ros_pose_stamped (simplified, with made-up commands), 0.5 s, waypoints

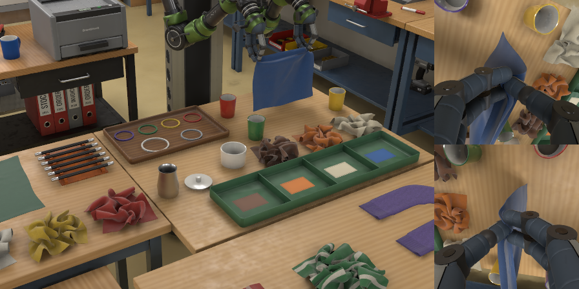R 526 42 232, 25 5 -97, -95 -20 -25, 0, tips 0 -5 145, 12 5 147, -12 6 145. L 479 257 231, 24 5 -97, 88 42 24, 0, tips 0 6 143, 12 -3 144, -12 -5 146. Base. Camera 2314 -736 1003, -81 29 -50, 32 95 1
right_pose: {position: {x: 0.5263, y: 0.0419, z: 0.2322}, orientation: {x: -0.771, y: 0.624, z: -0.080, w: 0.098}}
right_gripper: {position: 0.0000}
right_thumb: {thumb_x: 0.0000, thumb_y: -0.0050, thumb_z: 0.1448}
right_index: {index_x: 0.0115, index_y: 0.0052, index_z: 0.1469}
right_middle: {middle_x: -0.0115, middle_y: 0.0062, middle_z: 0.1454}
left_pose: {position: {x: 0.4793, y: 0.2575, z: 0.2312}, orientation: {x: 0.532, y: 0.837, z: 0.089, w: 0.090}}
left_gripper: {position: 0.0000}
left_thumb: {thumb_x: 0.0000, thumb_y: 0.0060, thumb_z: 0.1431}
left_index: {index_x: 0.0115, index_y: -0.0033, index_z: 0.1437}
left_middle: {middle_x: -0.0115, middle_y: -0.0054, middle_z: 0.1457}
base: {forward: 0.0000, left: 0.0000, turn_left: 0.000}

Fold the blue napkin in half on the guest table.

right_pose: {position: {x: 0.5713, y: 0.0518, z: 0.1992}, orientation: {x: -0.773, y: 0.625, z: -0.069, w: 0.083}}
right_thumb: {thumb_x: 0.0000, thumb_y: 0.0148, thumb_z: 0.1337}
right_index: {index_x: 0.0115, index_y: -0.0112, index_z: 0.1387}
right_middle: {middle_x: -0.0115, middle_y: -0.0066, middle_z: 0.1394}
left_pose: {position: {x: 0.5245, y: 0.2671, z: 0.1983}, orientation: {x: 0.539, y: 0.835, z: 0.078, w: 0.077}}
left_thumb: {thumb_x: 0.0000, thumb_y: -0.0095, thumb_z: 0.1345}
left_index: {index_x: 0.0115, index_y: 0.0054, index_z: 0.1390}
left_middle: {middle_x: -0.0115, middle_y: 0.0090, middle_z: 0.1390}
